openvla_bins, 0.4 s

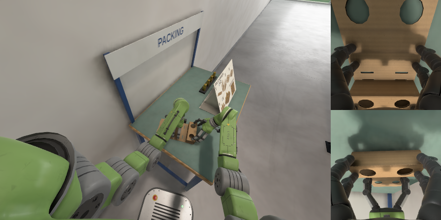R 208 145 790, -45 47 76, -27 74 -62, 110, tips 18 -63 147, 18 63 147, -18 64 146, -18 -64 146. L 86 138 836, 0 64 77, 28 -74 61, 105, tips 19 61 147, 18 -60 146, -18 -60 146, -18 62 147. Base. Head 14 50. Camera 747, 0 -64 -77

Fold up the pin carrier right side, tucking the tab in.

124 129 130 128 128 128 223 128 128 128 128 128 128 128 128 128 128 128 128 128 128 128 128 128 128 181 128 128 128 128 128 128 128 130 128 128 128 128 128 128 128 128 128
